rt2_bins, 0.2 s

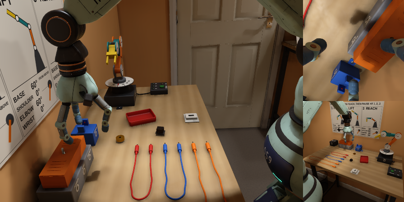R 563 3 123, 2 0 -100, 100 3 2, 87, tips 0 -51 147, 44 26 146, -44 26 147. Base. Camera 371 509 433, 3 -90 -43, -100 0 -6

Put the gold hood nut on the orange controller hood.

0 118 113 124 128 127 133 100 128 128 128 128 128 128 128 128 128 128 128 128
